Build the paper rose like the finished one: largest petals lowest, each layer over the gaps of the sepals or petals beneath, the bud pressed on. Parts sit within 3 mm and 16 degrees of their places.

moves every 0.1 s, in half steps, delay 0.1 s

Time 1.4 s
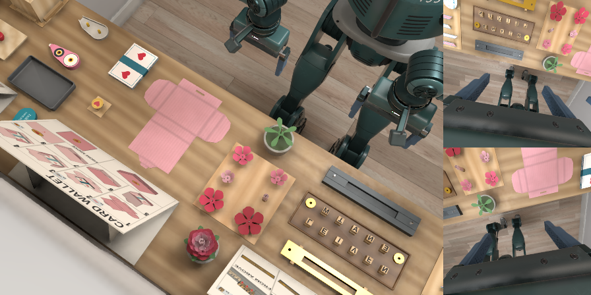C569 R524719390499600500418500557110e486697445 L583704339499600499418500557110e654667322

hold
B501498500
B503494500
B507488500
B511482500
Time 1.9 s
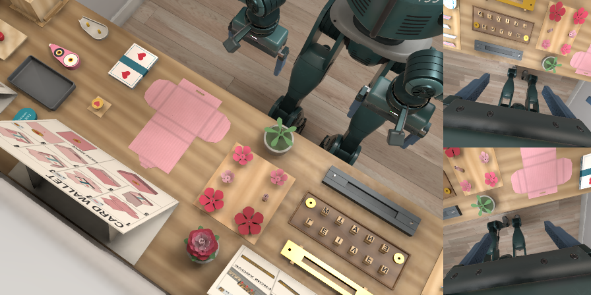C569 R523719390499600500418500557110e485697445 L582704339499600499418500557110e653667322

B514477500
B516472500
B519468500
B521465500
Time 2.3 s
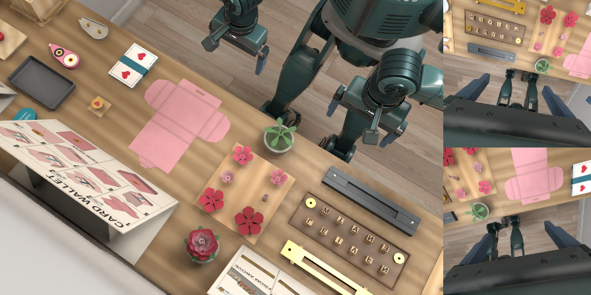C569 R511719391499600500418500557110e474697446 L570704340499600499418500557110e643667323

B522464500
B522463499
B522463499
B521464500
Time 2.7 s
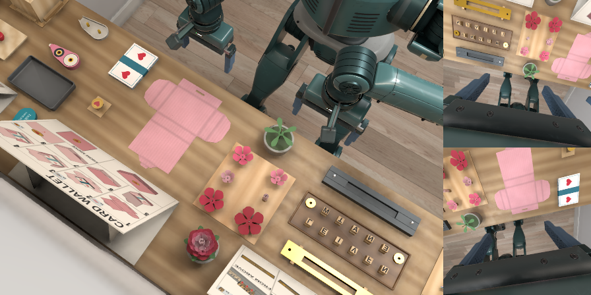C569 R493719392499600500418500557110e457697447 L552704341499600499418500557110e625667324

B519466500
B518470500
B515474500
B513479500
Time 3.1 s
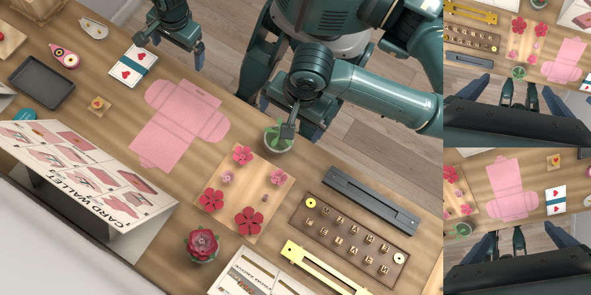C569 R477719393499600500418500557110e441697448 L536704342499600499418500557110e609667325

B509484500
B506490500
hold
hold
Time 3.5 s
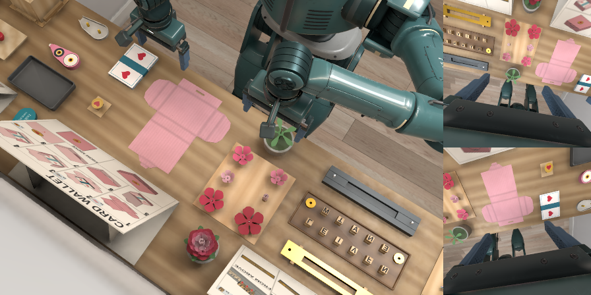C569 R470719393500600500418500557110e432697449 L529704343499600499418500557110e600667325

hold
L501508498
L499518497500498500500
L498536493500496500500
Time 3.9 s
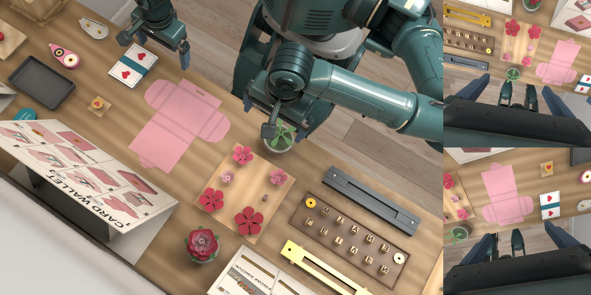C569 R470719393499600500418500557110e432697449 L530705342499600499418500557110e600668325

L499550489500494500500
L498564487500492500500
L499570485500490500497
L497578482500490500500
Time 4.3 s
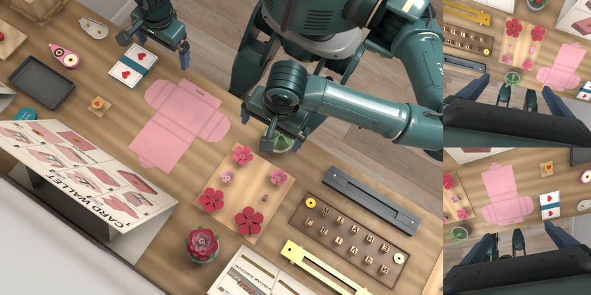C569 R470719393499600500418500557110e432697449 L529716340499600499415500553110e601672324

L496580480500490500500
L496582480500490500500e504532493
L496578482500490500500
L497570484500492500500
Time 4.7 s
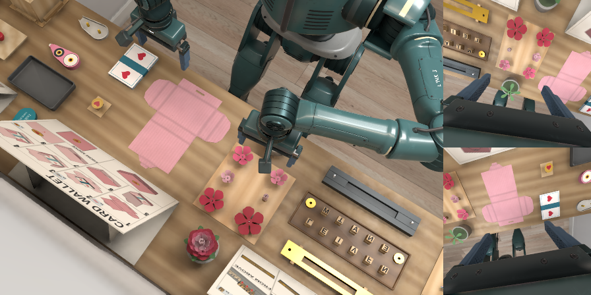C569 R470719393499600500418500557110e432697449 L529733336500600499411500546107e602680322

L496560486499494502503
L497542489499494502500
L498526493500496500495
L499512497
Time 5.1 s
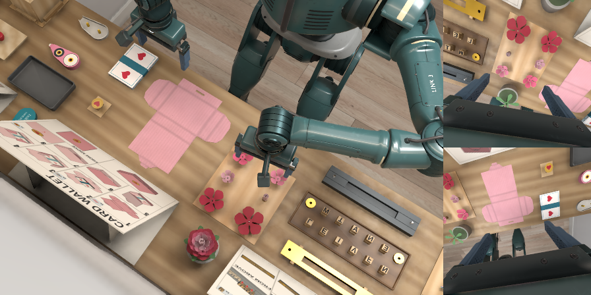C569 R470719393499600500418500557110e432697449 L528744333499600499409500542110e602686321

L500504500
hold
hold
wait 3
L499500491500498500503
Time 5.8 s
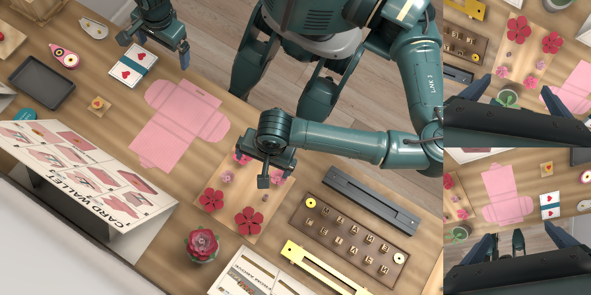C569 R470719393499600500418500557110e432697449 L528745333500600499409500542105e602686321

L496502482500496500496
L492506466500494500500
L488512454500492500494
L486522442500490500500
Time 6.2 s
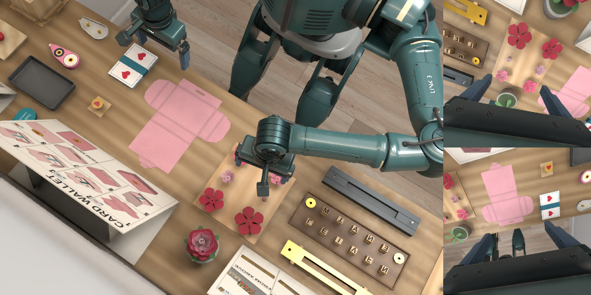C569 R470719393499600500418500557110e432697449 L527745328500600499408500539099e602687321

L484530440500490500500
L484538440498490499500
L485542444497490501496
L486548453499490502500
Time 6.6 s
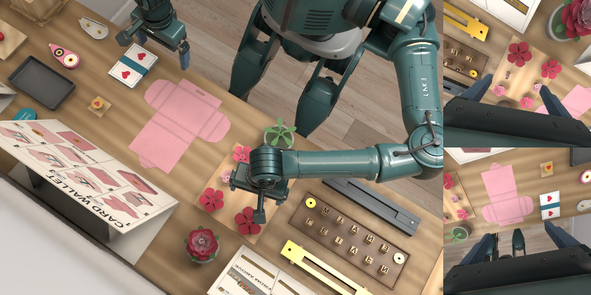C569 R470719393499600500418500557110e432697449 L524752316500600499405500532096e599690321

L487548462500490500500
L492550472500492500500
L494546479497494501497
L498536487
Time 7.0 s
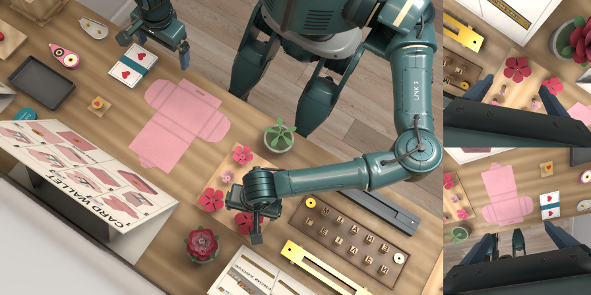C569 R470719393499600500418500557110e432697449 L522762309500600500403500526092e595695321

L496524492500498500500e491504501
hold
L498502499
hold
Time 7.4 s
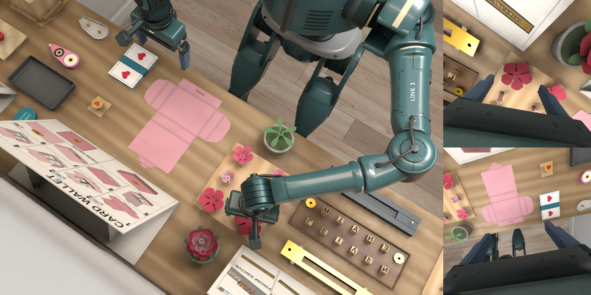C569 R470719393499600500418500557110e432698449 L521767307500600499403500525092e593697321

hold
L499502497500500500503
L499506497500502500496
L497512495500504500500
L497518495500506500493
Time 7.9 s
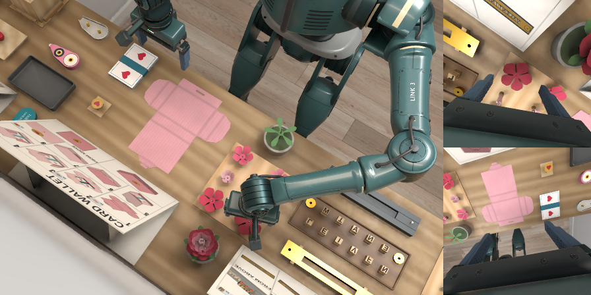C569 R470719393499600500418500557110e432697449 L521767307500600499403500525093e593697321

L497520495
L499520496500504500500
L501520498
L500520500500500500496
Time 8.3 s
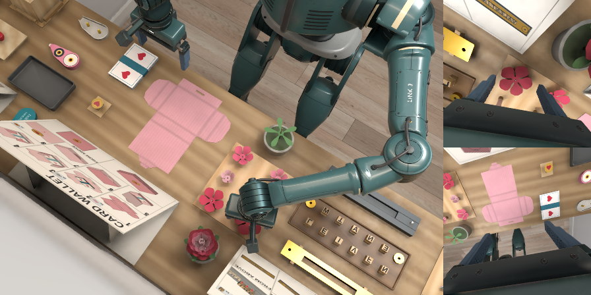C569 R470719393499600500418500557110e432697449 L521771306500600499404500528086e592699321

L500514500
L500510500
hold
hold
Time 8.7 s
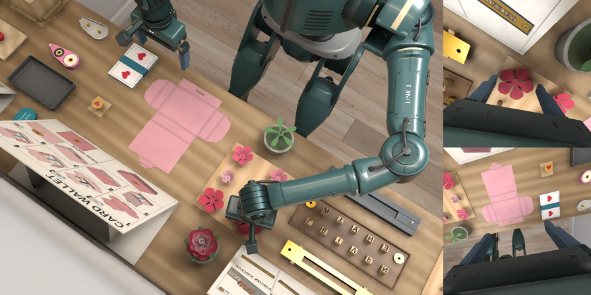C569 R470719393499600500418500557110e432697449 L521774306500600499404500528082e592701322

hold
hold
L501500503500500500497
L501500503500500500509
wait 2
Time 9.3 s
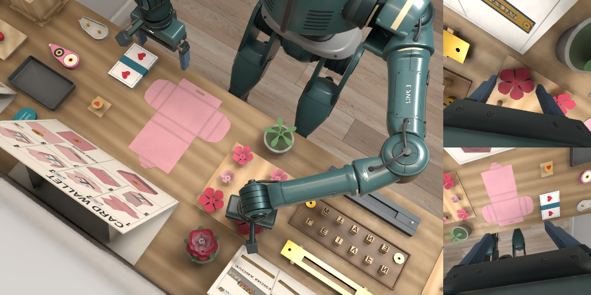C569 R470719393499600500418500557110e432697449 L521774306500600499404500528082e592701322

hold
L500500500500500500497
hold
L500500500500500500497
hold
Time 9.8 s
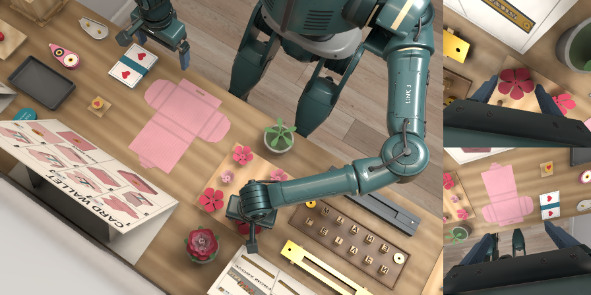C569 R470719393499600500418500557110e432697449 L521774306500600499404500528075e592701322

L500500500500500500497
hold
L500500500500500500497
hold
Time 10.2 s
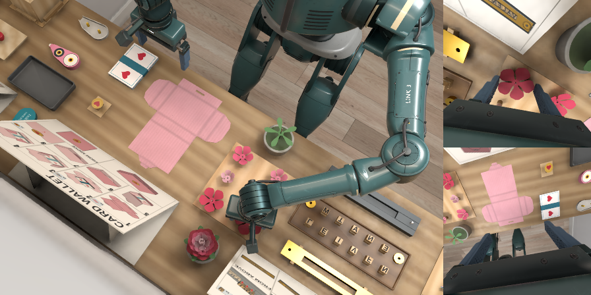C569 R470719393499600500418500557110e432697449 L521774306500600499404500528069e592701322

L500500500500500500497
hold
hold
L500500500500500500496
L500500500500500500509
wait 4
L500498500
L500496500
L500492500
L500488500
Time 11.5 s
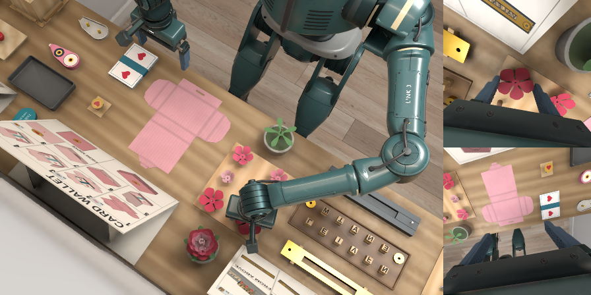C569 R470719393499600500418500557110e432697449 L521774306500600499404500528069e592701322

L500484500
L500482500
L500484500500502500500
L502486501
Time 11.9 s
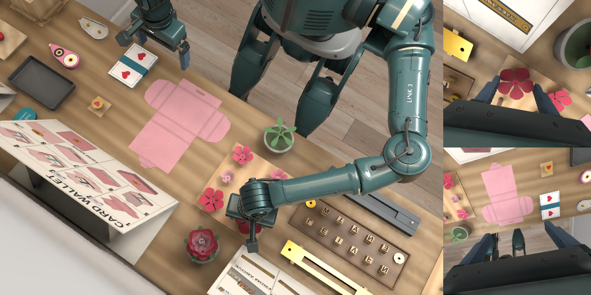C569 R470719393499600500418500557110e432697449 L521771306500600499404500528069e592700321

L503480503500502500500
L503472505500504500500
L503466509500508500500
L506462513500510500500
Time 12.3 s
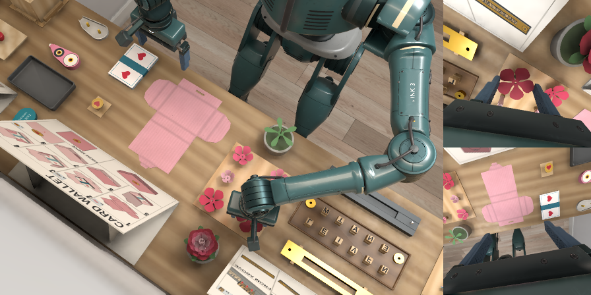C569 R470719393499600500418500557110e432697449 L521767307500600499405500530069e593698321

L509462518500512500500
L511460525500514500500
L515462537500518500500
L519460544500520500500
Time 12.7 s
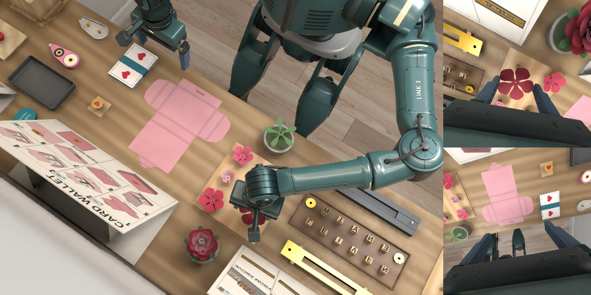C569 R470719393499600500418500557110e432697449 L523759310499600499408500538069e597694321

L523464556501524498500
L525468563503526499500
L523476563503526499500
L522482560500524500500
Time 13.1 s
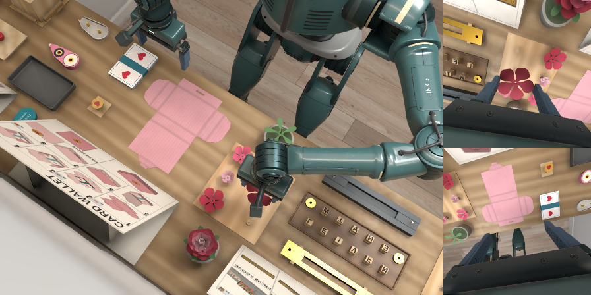C569 R470719393499600500418500557110e432697449 L527751321499600499415500553069e602690321

L522490560500524500500e515488501
L523492558500524500500
L522496554501522498500
L521496551503518499500
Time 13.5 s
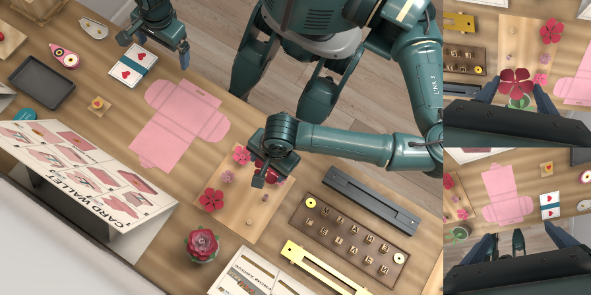C569 R470719393499600500418500557110e432697449 L532748334499600499426500567069e606688321

L518496548502516501500
L517496544500514500500
L515498537500512500500
L511500529500510500500
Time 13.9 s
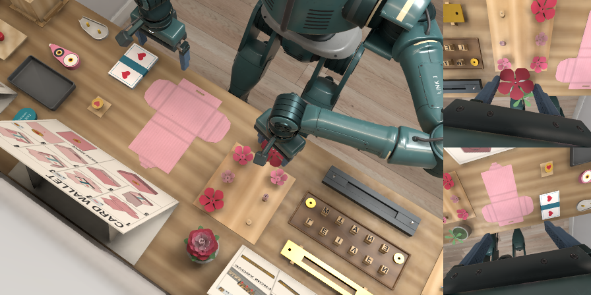C569 R470719393499600500418500557110e432697449 L536748344499600499435500576069e607688321

L506500519500508500500
L503500511
L500500506501502498500
hold
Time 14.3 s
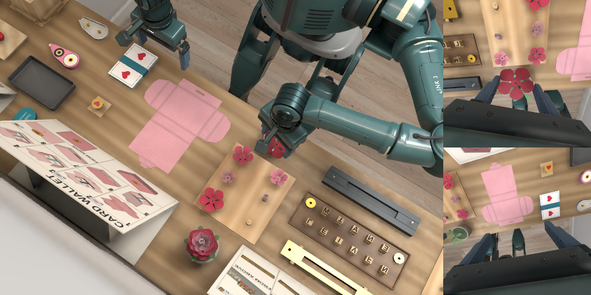C569 R470719393499600500418500557110e432697449 L537747348499600499439500579069e607688321

hold
hold
L503500503
L504500508
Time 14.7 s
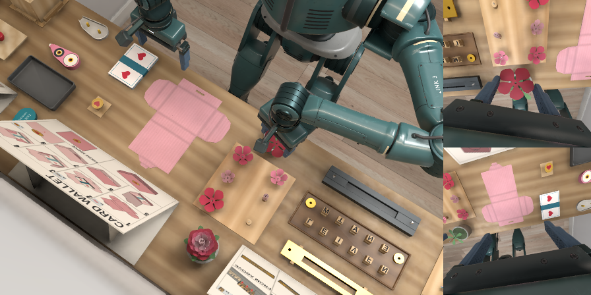C569 R470719393499600500418500557110e432697449 L537748349500600499439500579069e607688321

L506500515
L508500522
L510500527
L511502529
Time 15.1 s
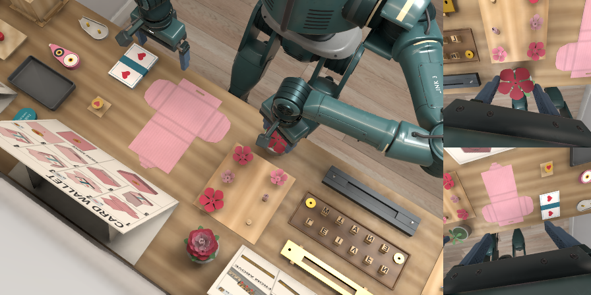C569 R470719393499600500418500557110e432697449 L539748352500600499439500579069e607688321

L511504529e497494501
L511508529
L511508525
L509508522502500501500
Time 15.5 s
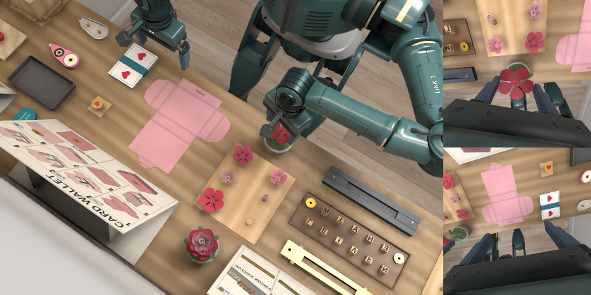C569 R470719393499600500418500557110e432698448 L541749358500600499439500579069e606687321

L508508515
L505506510
hold
hold
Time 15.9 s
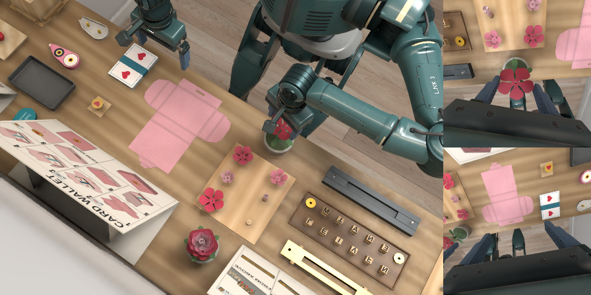C569 R470719393499600500418500557110e432698448 L543750361499600500439500579069e606688321

hold
L500502500
L500504500
L500506500
L500506500
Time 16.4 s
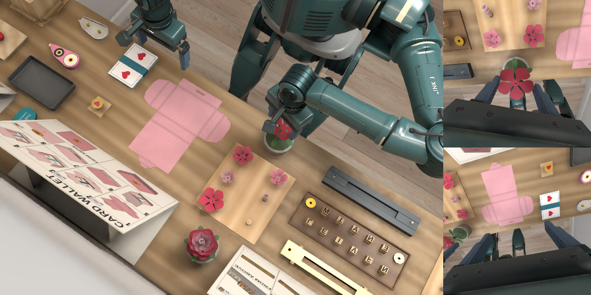C569 R470719393499600500418500557110e432698448 L543751361499600500439500579069e605688321

L500506500
L499506502
L500506500
L500506500
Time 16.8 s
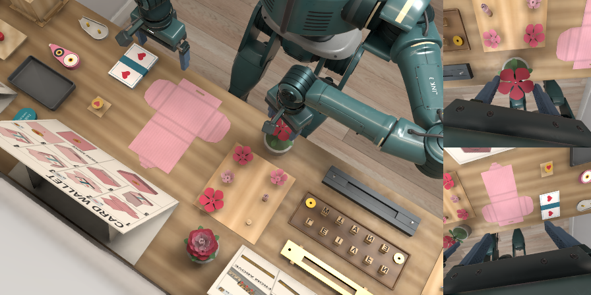C569 R470719393499600500418500557110e432698448 L542752361499600500439500579069e605689321

L500508500
L500506500
L500506500
L500506500
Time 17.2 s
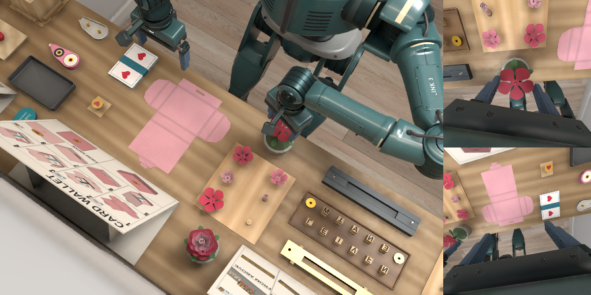C569 R470719393499600500418500557110e432698448 L542753361499600500439500579069e605689321

hold
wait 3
L500502500
L500506500
L500510500
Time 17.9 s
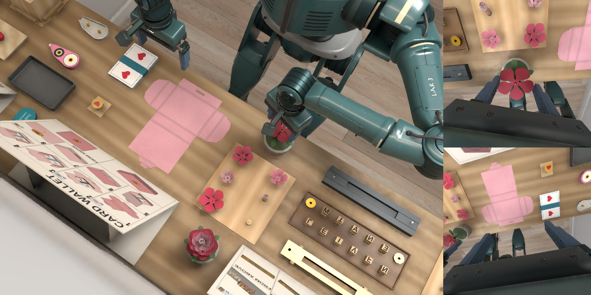C569 R470719393499600500418500557110e432698448 L542754361499600500439500579069e605690321

L499512502
L499512502
L499512502
L500510500
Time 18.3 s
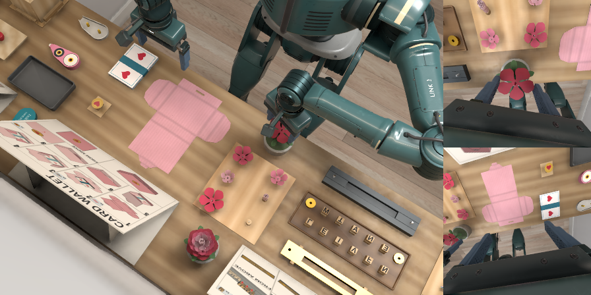C569 R470719393499600500418500557110e432698448 L542756361499600500439500579069e605691321

L500510500
L500508500
L500506500
L500504500
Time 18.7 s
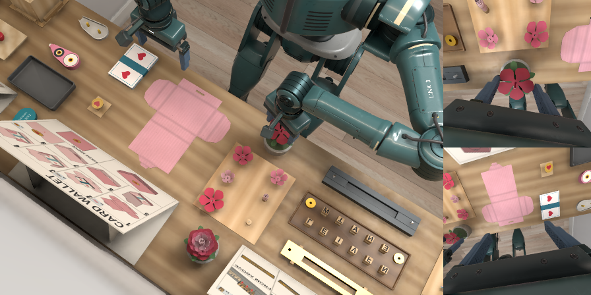C569 R470719393499600500418500557110e432698448 L542758361499600500439500579069e605692321

hold
hold
hold
L500502500
L500502500500500500514
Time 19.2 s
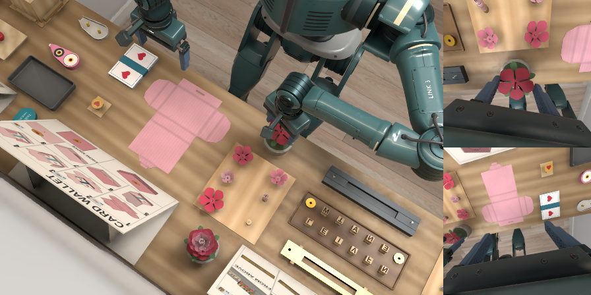C569 R470719393499600500418500557110e432698448 L542759361499600500439500579069e605693321

L500502500500500500509
hold
hold
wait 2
L500496500
